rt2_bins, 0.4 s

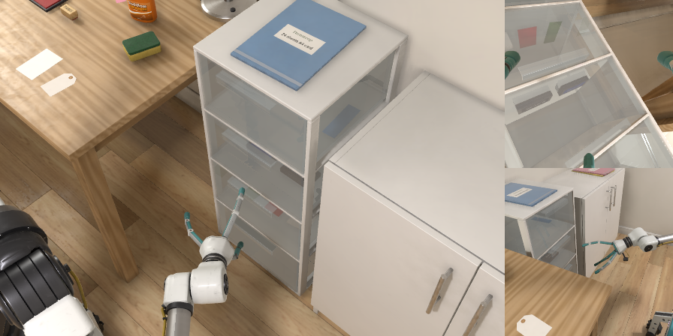R 623 -47 542, 62 67 -41, -10 59 81, 175, tips 0 -97 200, 83 48 200, -83 48 200. Camera 126 -829 1909, 38 49 -78, 77 -64 -3

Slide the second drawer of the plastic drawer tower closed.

1 128 128 128 128 128 128 0 128 128 128 128 128 128 128 128 128
